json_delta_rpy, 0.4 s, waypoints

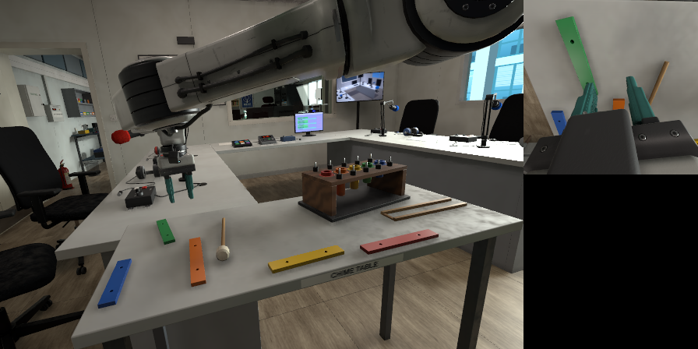R 935 106 105, 0 -1 -100, -17 -98 1, 44. Base. Camera 218 346 340, 77 -59 -25, -62 -78 -6

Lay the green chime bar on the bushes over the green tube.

{"arm": {"position": {"x": 22.5, "y": 56.6, "z": -58.9}, "rotation": {"roll": 0.3, "pitch": -0.3, "yaw": 0.4}}, "base": {"forward": 0.1, "left": 0.1, "turn_left": 0.0}}
